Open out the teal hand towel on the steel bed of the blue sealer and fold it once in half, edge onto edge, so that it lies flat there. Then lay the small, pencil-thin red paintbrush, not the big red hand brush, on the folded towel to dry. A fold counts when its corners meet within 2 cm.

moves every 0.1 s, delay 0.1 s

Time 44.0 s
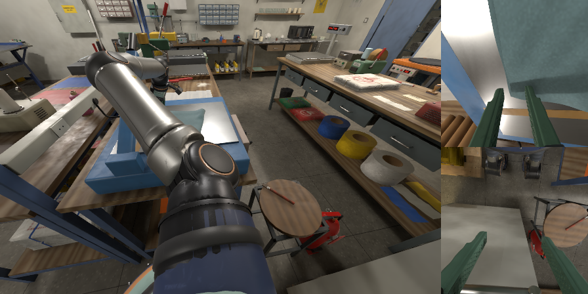C542 R576546247500600500484500599080e568499177 L426589422473591531495531405030e444521334

L511476494498502500500
L517474489495503499500
L525475482491504499500
L532477476489505499500
L534478474488506498500
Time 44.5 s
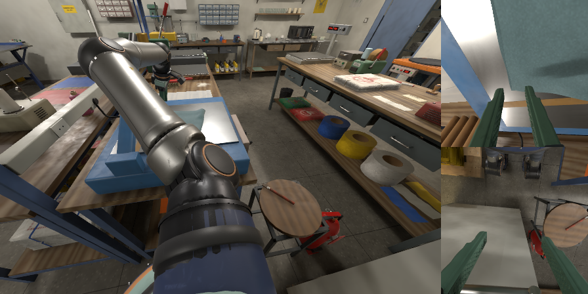C542 R576546247501600500484500599080e568499177 L434577418475593526491524403030e446514331

L533478473488506498500
L530480475489506499500
L526482479490505499500
L520487484492503498500
L513492490495502499500
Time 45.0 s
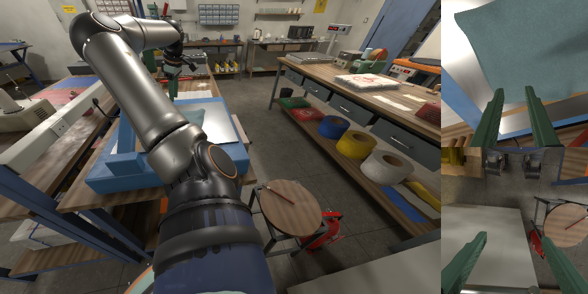C542 R576546247500600500484500599080e568499177 L451566404478597509480505402030e450507329

L506496495497501500500
hold
hold
hold
L491506496499499503482
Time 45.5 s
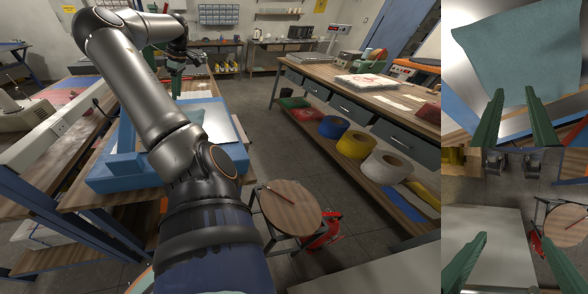C542 R576546247500600500484500599080e568499177 L454563401479598504479500402030e451506329

L481512491499497507500
L470518486499494510500
L462522482498493513500e498495493
L459525479497492515500
L458525479497492516500
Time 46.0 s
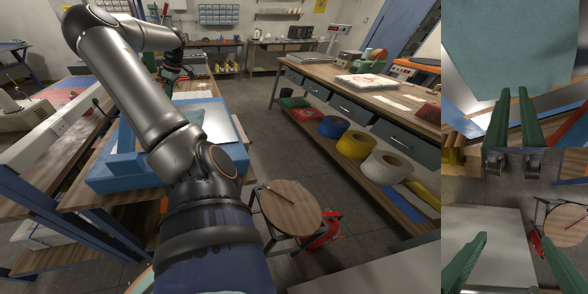C542 R576546247500600500484500599080e568499177 L442571396465594500487495401012e450504327

L462526482498493513500
L469525487498495509500
L478524492499498505500
L485523496
L493519498
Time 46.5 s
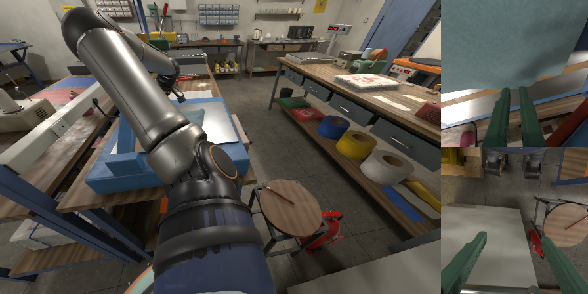C542 R576546247500600500484500599080e568499177 L424585387447585492499490401012e448506327

L498513500
L500507500
L500502500
hold
hold
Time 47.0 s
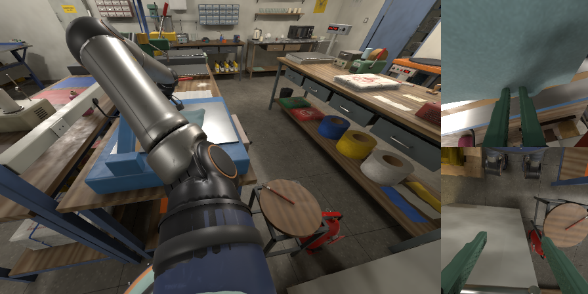C542 R576546247500600500484500599080e568499177 L422591387447584492499490401012e448508328

L502491501
L505481502
L514475505501500498500
L524474510502500496500
L532475515502500494500
